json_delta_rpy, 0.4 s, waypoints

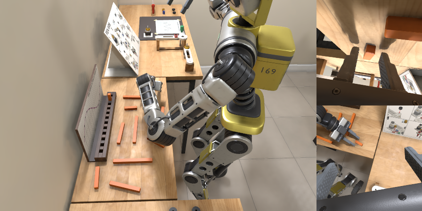R 335 -279 377, 41 41 -82, 71 -70 1, 110. L 388 -93 22, 3 -70 -71, 100 4 0, 34. Base. Camera 101 781 769, 21 -69 -69, -96 -29 0

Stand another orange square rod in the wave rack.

{"left": {"position": {"x": -0.1, "y": 0.0, "z": -3.7}, "rotation": {"roll": 0.0, "pitch": -0.1, "yaw": 0.0}}}
